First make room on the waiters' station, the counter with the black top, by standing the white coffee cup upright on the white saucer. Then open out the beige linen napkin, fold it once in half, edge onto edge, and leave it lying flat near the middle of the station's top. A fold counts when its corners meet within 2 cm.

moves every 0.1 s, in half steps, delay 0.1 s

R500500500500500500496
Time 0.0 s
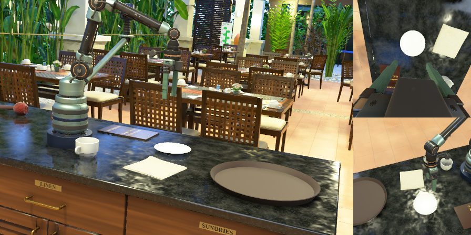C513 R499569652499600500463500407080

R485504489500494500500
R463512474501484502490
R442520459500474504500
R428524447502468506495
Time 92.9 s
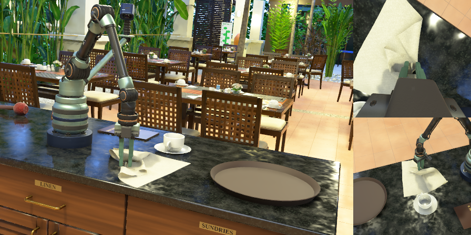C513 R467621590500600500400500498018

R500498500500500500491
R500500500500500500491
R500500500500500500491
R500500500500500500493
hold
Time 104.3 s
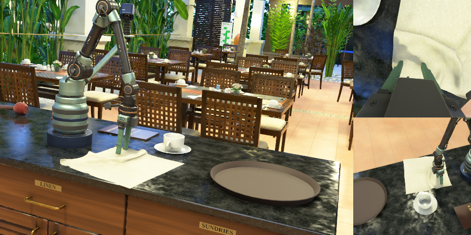C513 R459622630490599504469501405050

R500510500
R500510500
R499500498500500500497
R497500497500500500508
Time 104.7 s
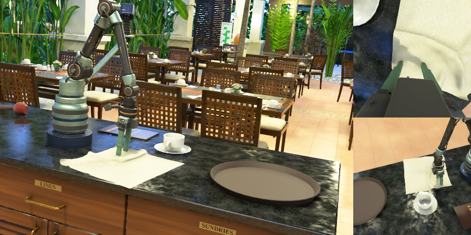C513 R459622631490599504468501405050

R496502495500500500490
R500500500500500500505
hold
R501500502500500500510
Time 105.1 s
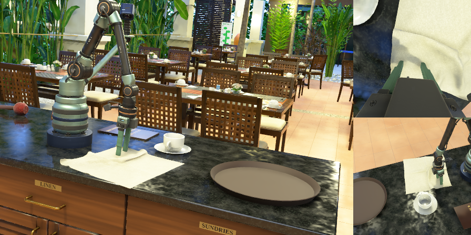C513 R459622630490599504468501405040

R500500504
R500500515501500502494
R503500527499500503490
R503502533499500503500
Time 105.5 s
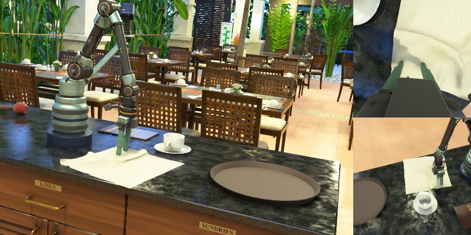C513 R459622632489599504468500405041

R503502533500500504510
R502500532500498504500
R501500528499498503500
R500502515
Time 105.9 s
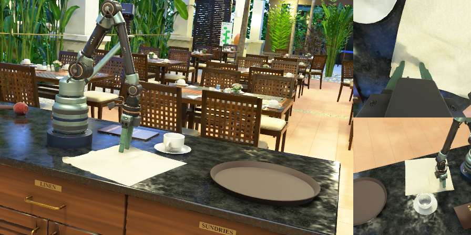C513 R460622640487599503469499405050

hold
hold
hold
hold
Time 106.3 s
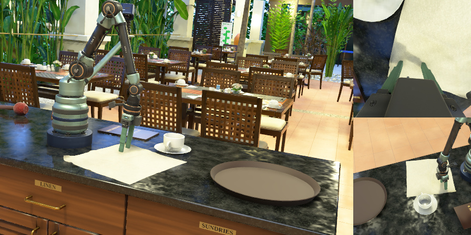C513 R460622641486599503469499405051

hold
hold
R503472501501492502500
R506446498503484501496
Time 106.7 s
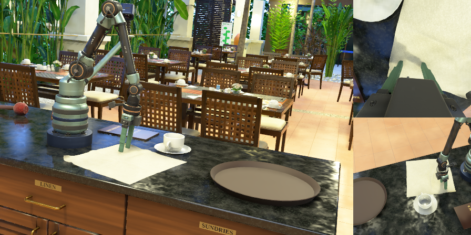C513 R460620641486599503471499404050

R513446484503476497500
R521458467505468496493
R530476457505466496500
R535492453504466494496
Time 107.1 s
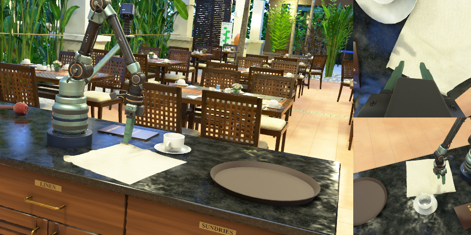C513 R464611634488599504493503400043

R534500451504466494500
R536500450502466495497
R536500450501466493500
R536500450501466493496
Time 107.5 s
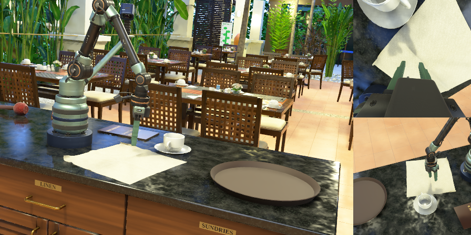C513 R472611623491600504519505402036

R536500450501466493500
R536500450500466494496
R535500449500466494500
R535500449500466494497
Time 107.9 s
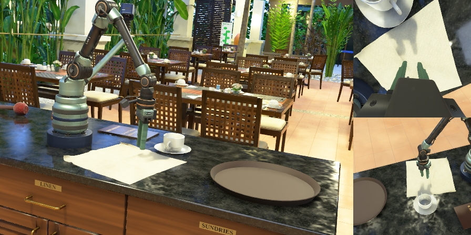C513 R479611611495600503544505410028

R537500448498466494500
R537500448498466494496
R535502449498466496500
R534506447498466496500
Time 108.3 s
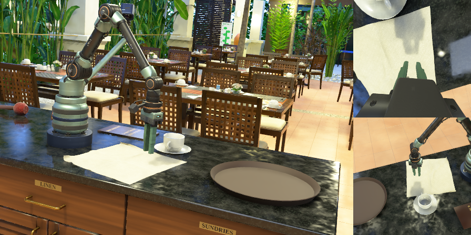C513 R487611600498600501566503425021

R534520447498468496500
R534534451498474496500
R526536463498480496500
R517530473499488498500
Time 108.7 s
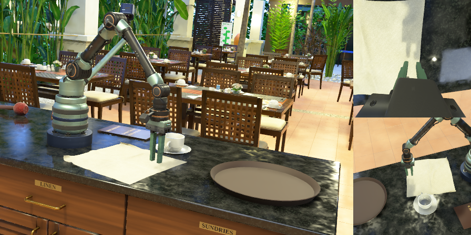C513 R494617590499600500580501440021

R509518485499494498500
hold
hold
hold
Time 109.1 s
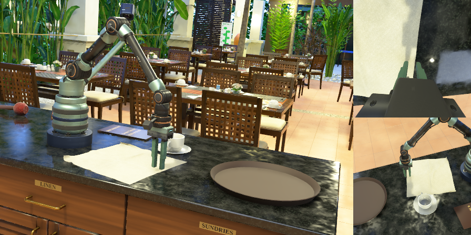C513 R495619588500600500582500442021

R500500500
R501504497
R500510496
R499514498
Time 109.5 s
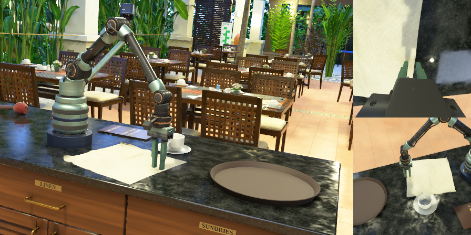C513 R495620587500600500581500442021

R500516500
R500512500
R500506500
R500506500
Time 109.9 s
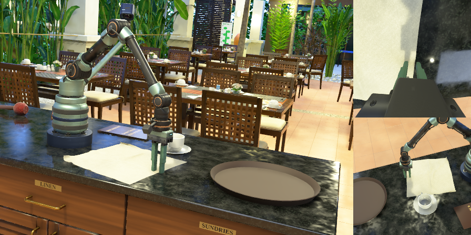C513 R495623587500600500581500442021

hold
R500506500500500500497
R500506500500500500497
hold
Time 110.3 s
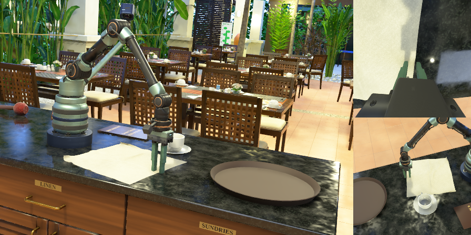C513 R495623587500600500581501442019

hold
hold
hold
R500506500500500500492
R500504500
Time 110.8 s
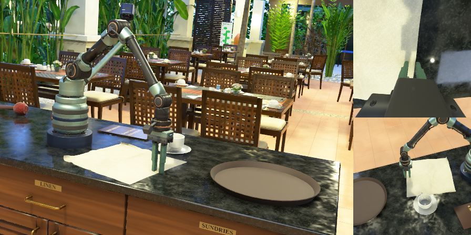C513 R495623587499600500581501442012

R500504500499500498497
hold
R500504500500500500495
R500504500500500500500
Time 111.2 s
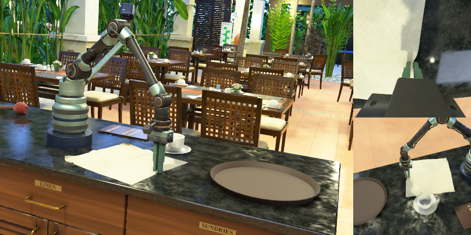C513 R495623587500600500581500442002

hold
hold
hold
hold
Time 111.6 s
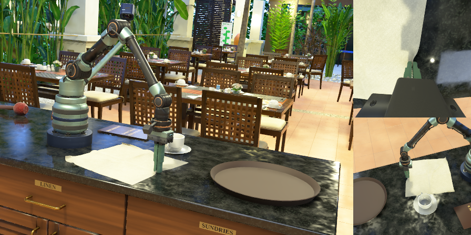C513 R495623587500600500581501442002

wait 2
R500476500
R498446501
R485432511
R468434522
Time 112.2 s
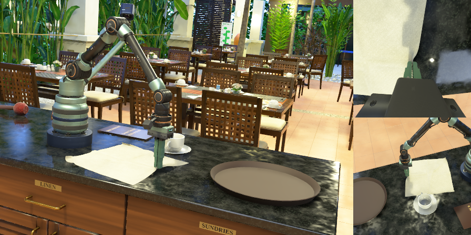C513 R495617587500600500581500442002

R453446533
R443458541
R437474546
R433486547
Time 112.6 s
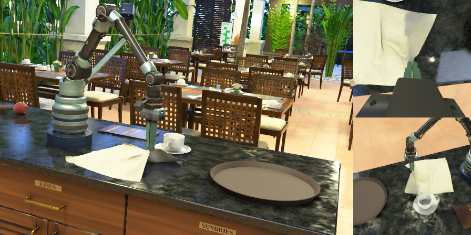C513 R486605594500600500581500442002

R433496547
R436502544
R448506537
R461506527
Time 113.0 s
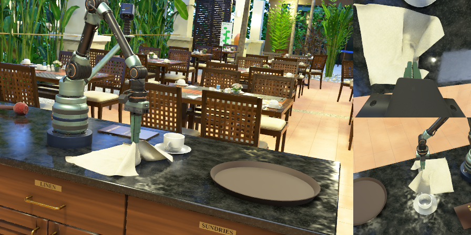C513 R471603604500600500581500442002

R480504515
hold
hold
R500500500
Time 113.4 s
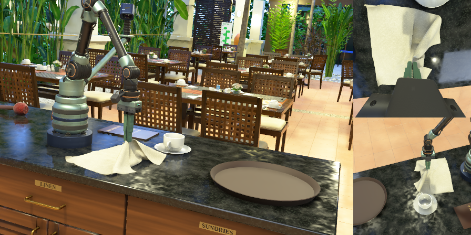C513 R466604608500600500581500442002

hold
R496500502
R478504516
R457510531501500502500
R440516542506500508500
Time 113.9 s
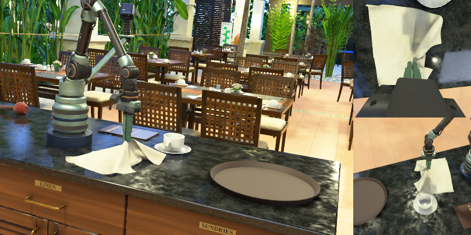C513 R463605610500600500581500442002

R431520548514500518500
R432526550519500525500
R435532547520500528500
R438538543521500530500
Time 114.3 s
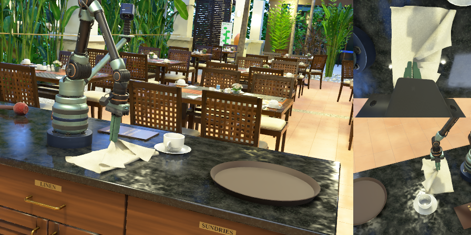C513 R450609619488599509581514443002

R443540541520500528500
R454536534516500524500
R470528521511500515500
R486514508505500507500
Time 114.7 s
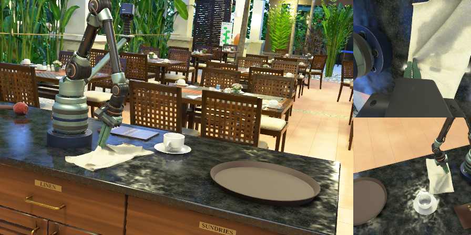C513 R437618629467591524574541447002

hold
hold
R498500501500500500512
R495502504501500502500
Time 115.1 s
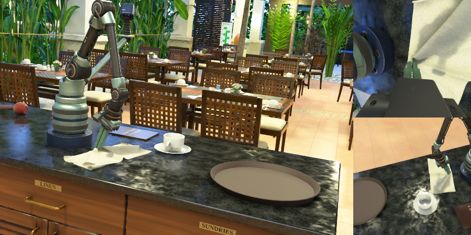C513 R436619629466591525574542447002

R494504507502500506514
R492504508504500505500
R490502506504500505518
R490498506504500505500
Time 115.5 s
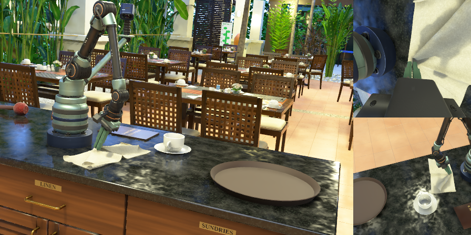C513 R435619630464589527573545448002

R493490505503500503500
R497474503501500502500
R498464501
R498476501
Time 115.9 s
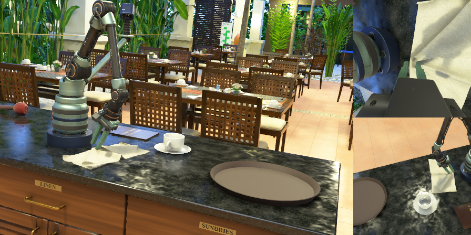C513 R433616631461588528572548449020

hold
R500500500
hold
hold
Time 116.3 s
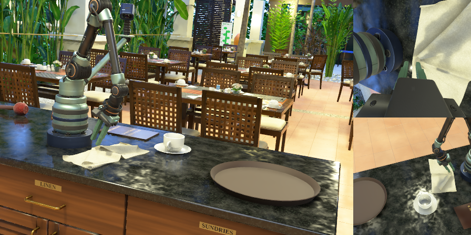C513 R433614632461588529571548449020

hold
R519490499493496494507
R540482498488492488510
R555484497484488483500
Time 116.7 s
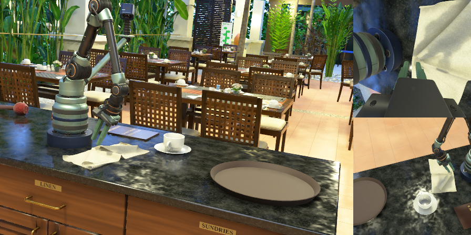C513 R436612631464590525574544449020

R563492495484486476500
R568496496485484474500
R567498494487484473500
R567500494488486472500
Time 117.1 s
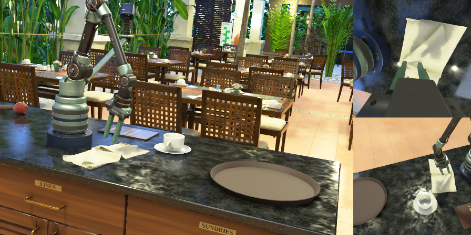C513 R448611631476596512584527453030

R567500494488486472500
R565504495490488476500
R560512494492490480500
R549520497495492487500
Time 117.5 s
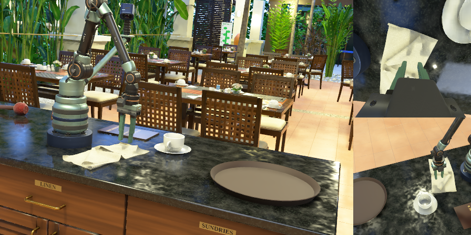C513 R465611630496600501592504462030

R534522499
R517514499
hold
R500500500
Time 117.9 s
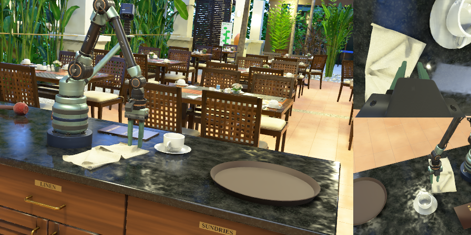C513 R471615630500600500593500464030

hold
R500500500500500500490
R495504498500492500500
R490508498501482502500
R488514498501478502500
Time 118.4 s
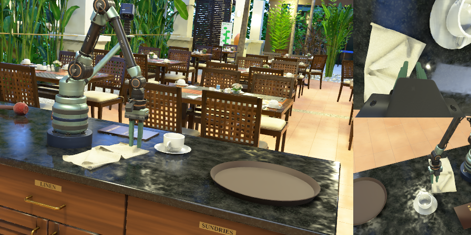C513 R470616630500600500595500468020

R490522498500478500500
R495522498
R497518499500496500500
R500516500
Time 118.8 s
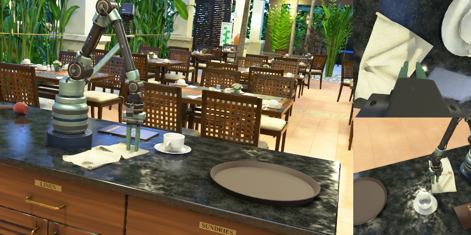C513 R469620629499600500598501480020

R500514500
R500510500
R500506500
R500504500
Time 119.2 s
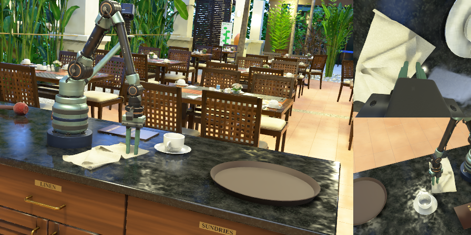C513 R469622629499600500598501480020

R500506500
hold
hold
R500504500501500502500
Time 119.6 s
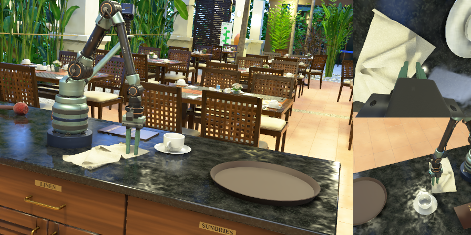C513 R469622629499600500598501480020

R500504500502500504500
R500504500502500504500
hold
hold
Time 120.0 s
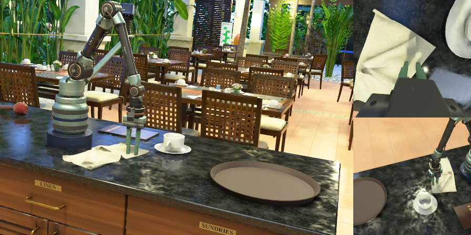C513 R469622629497600501598503480020

hold
R500504500500500500490
hold
hold
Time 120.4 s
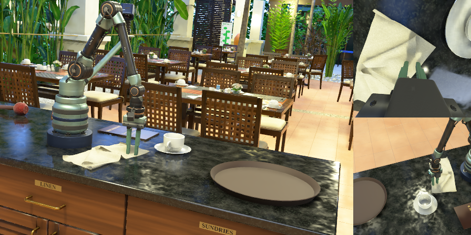C513 R469622629497600501598503480015

hold
R500504500500500500495
hold
hold
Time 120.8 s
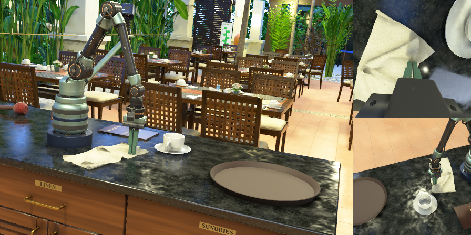C513 R469622629497600501598503480003

hold
hold
hold
hold
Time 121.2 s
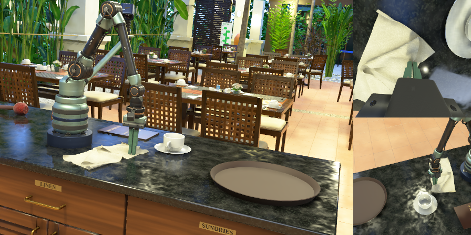C513 R469622629497600501598503480003

hold
R496486506499508498500
R494468511498516496500
R494462511498518496500
R495468509498514496500
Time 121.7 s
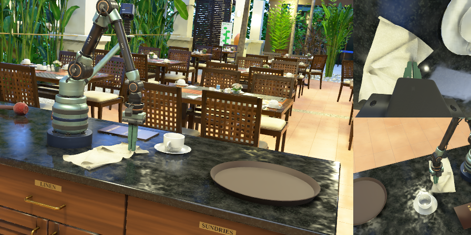C513 R468617631499600500596501471003

R498482505499508498500
R499494503
hold
hold
hold
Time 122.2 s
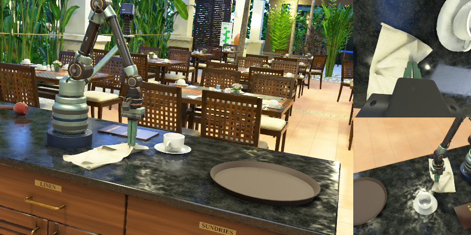C513 R467615632500600500595500468003

R505514491500488500500
R508530484500478500500
R507534486501482502500
R506530493501490502521
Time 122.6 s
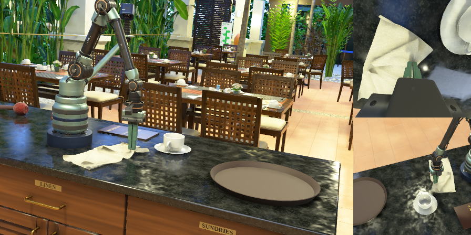C513 R469619629500600500597500477003

R503518497
hold
R500500500
R498500501500500500506
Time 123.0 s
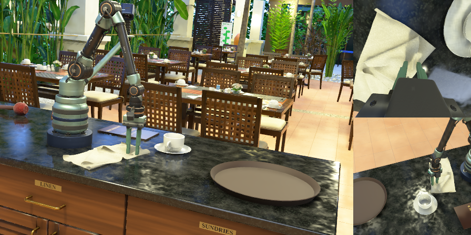C513 R469622629499600500598501480024

hold
R500498500
R500488500
R500478500
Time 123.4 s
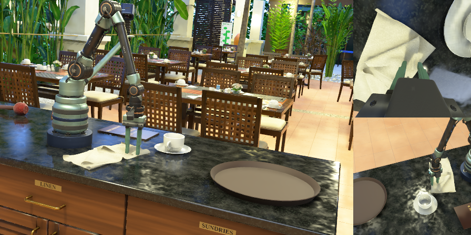C513 R469621629499600500598501480030

R500472500
R500470500
R500482500
hold
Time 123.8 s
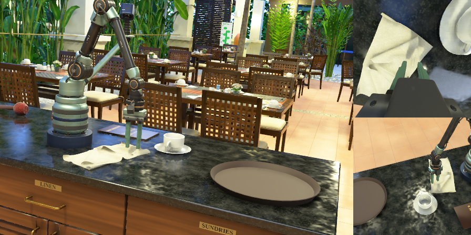C513 R469616629499600500598501480030

R500500500
hold
R500502500500500500487
R501512502
R499522503
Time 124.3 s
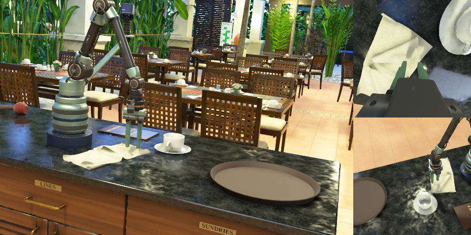C513 R469617629499600500598501480028

R498520501
R498516501
R500514500
R500512500
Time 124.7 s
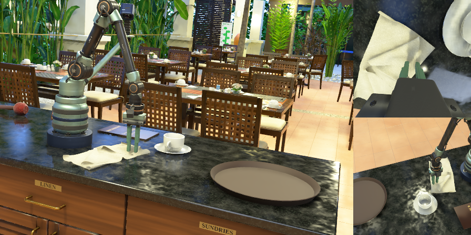C513 R469621629499600500598501480017

R502508499
R500506500
hold
R500502500
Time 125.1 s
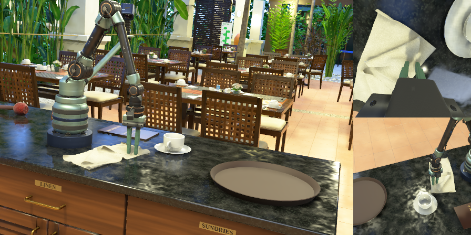C513 R469622629499600500598501480017

R500502500
hold
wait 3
R500502500
hold
